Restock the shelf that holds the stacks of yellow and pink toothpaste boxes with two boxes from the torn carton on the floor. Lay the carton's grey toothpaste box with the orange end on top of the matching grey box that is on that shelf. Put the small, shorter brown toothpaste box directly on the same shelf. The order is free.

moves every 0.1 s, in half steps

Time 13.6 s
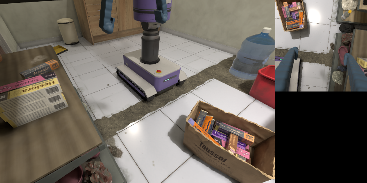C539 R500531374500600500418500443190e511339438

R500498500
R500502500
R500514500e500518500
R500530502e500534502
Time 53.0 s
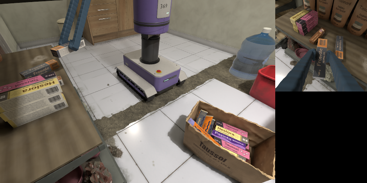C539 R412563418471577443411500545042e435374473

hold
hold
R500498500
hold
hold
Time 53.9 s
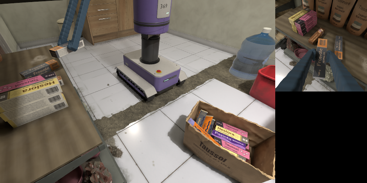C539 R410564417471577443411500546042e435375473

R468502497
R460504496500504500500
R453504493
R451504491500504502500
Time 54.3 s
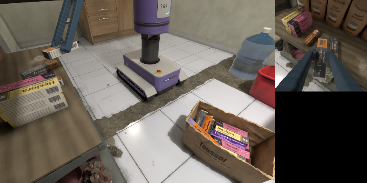C539 R400565416470577443412500547042e432376475

R451504491500504502500
R453504489500506502500
R452504485500506500500
R454506483500506500500
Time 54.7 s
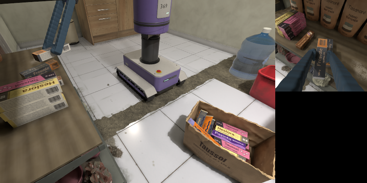C539 R390567413468577444414500550042e430378476

R456508481
R459508478500504502500
R459508476
R461510476
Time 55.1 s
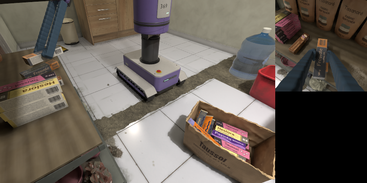C539 R381570408467577445415500552042e429381475

R463514476500502502500
R467512477
R472510482
R479506489498502500500
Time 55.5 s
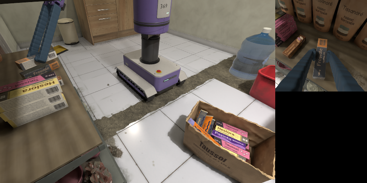C539 R374573403466577446415500553042e427385473

R487502492
R495500495
R498498498
hold
hold
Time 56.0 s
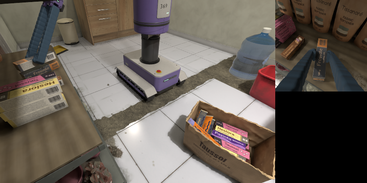C539 R373574402466576445415500553042e426387473

hold
R500500502
R500502502
R500504500502500500500
R500504500
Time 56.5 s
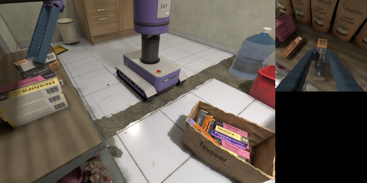C539 R373574402466576445415500553042e426388472

R498504500
R498504502
R500504502
R500504502
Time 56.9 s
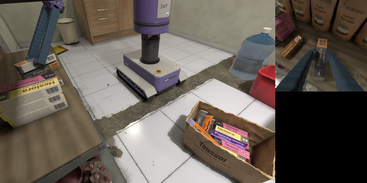C539 R373576403466577446415500553042e426389472

R500504502
R500504500
R500502500
R500502500
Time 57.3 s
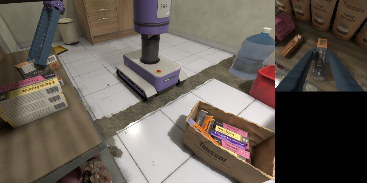C539 R373577403466577446415500553042e425390472

R500504502
R500504502
R500496500
hold
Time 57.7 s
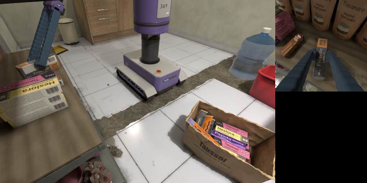C539 R372578403466577446415500553042e425391472

hold
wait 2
R500498502
R500498502500500500540
R500498502500500500540
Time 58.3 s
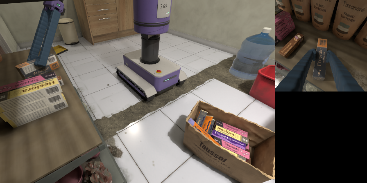C539 R372578403466577446415500553047e425391472

R500498500500498500538
hold
hold
hold
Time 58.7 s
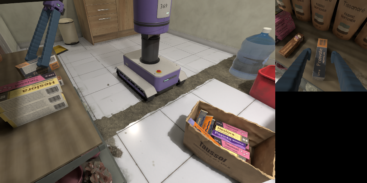C539 R372578403466577445415500552085e425391472

hold
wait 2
R503490505
R505480509
R510468516
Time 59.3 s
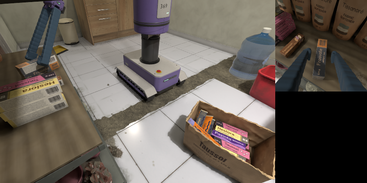C539 R373575404466577445415500553085e425389473

R515462522
R521456534
R528454545
R535458552
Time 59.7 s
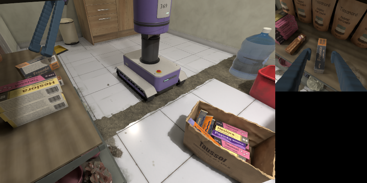C539 R378566412466576445415499553085e428380478

R538464556
R540470560
R540470560
R539472562
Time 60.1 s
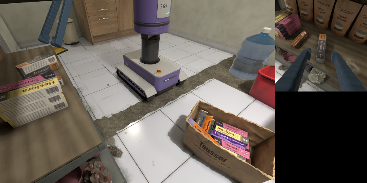C539 R387560426466576445415499553085e428372485

R541476565
R541480565
R543486565
R538490558
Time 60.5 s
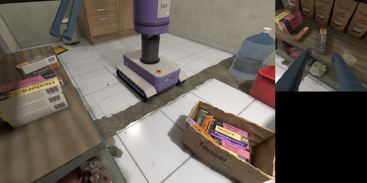C539 R395556438466576445415499553085e427367494

R531494547
R523498536
R517498525
R508498513
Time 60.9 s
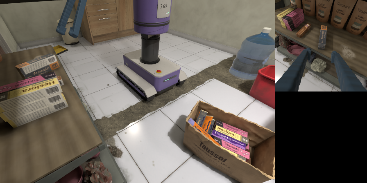C539 R400556447466576445415500553085e425367499

R503498505
hold
hold
hold
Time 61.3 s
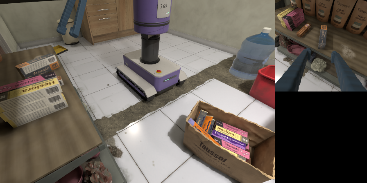C539 R401556447466577445415500552085e425367499

hold
hold
hold
hold
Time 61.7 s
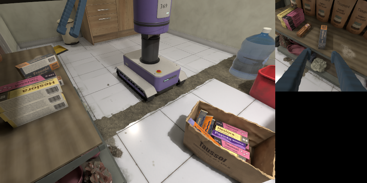C539 R401556447466577445415500552085e425367499

done
